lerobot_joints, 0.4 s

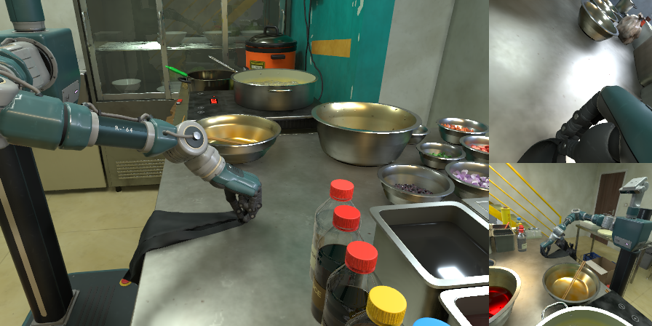R joints 103 75 -123 106 53 -36 51, 549 -340 820, 8 1 -100, 100 2 8, 0, tips 15 39 125, 24 48 125, 6 48 126, -10 43 56, -22 42 51. Torso joints 613. Camera 474 -988 1253, 10 90 -43, 99 -12 0
{"j1.pos": 102.5, "j2.pos": 75.5, "j3.pos": -123.2, "j4.pos": 106.5, "j5.pos": 53.3, "j6.pos": -35.9, "j7.pos": 51.1, "grip.pos": 0, "thumb_x.pos": 14.8, "thumb_y.pos": 38.6, "thumb_z.pos": 125.5, "index_x.pos": 23.9, "index_y.pos": 48.0, "index_z.pos": 125.0, "middle_x.pos": 6.4, "middle_y.pos": 47.7, "middle_z.pos": 125.9, "ring_x.pos": -9.8, "ring_y.pos": 42.7, "ring_z.pos": 55.6, "little_x.pos": -22.0, "little_y.pos": 42.1, "little_z.pos": 50.7, "t1.pos": 612.5}

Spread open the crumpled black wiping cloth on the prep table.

{"j1.pos": 97.4, "j2.pos": 63.3, "j3.pos": -119.5, "j4.pos": 92.1, "j5.pos": 54.4, "j6.pos": -29.6, "j7.pos": 52.9, "grip.pos": 0, "thumb_x.pos": 20.9, "thumb_y.pos": 81.8, "thumb_z.pos": 100.8, "index_x.pos": 17.1, "index_y.pos": 29.0, "index_z.pos": 115.8, "middle_x.pos": 3.3, "middle_y.pos": 28.2, "middle_z.pos": 112.8, "ring_x.pos": -9.9, "ring_y.pos": 42.9, "ring_z.pos": 55.4, "little_x.pos": -21.7, "little_y.pos": 42.1, "little_z.pos": 50.7, "t1.pos": 612.7}
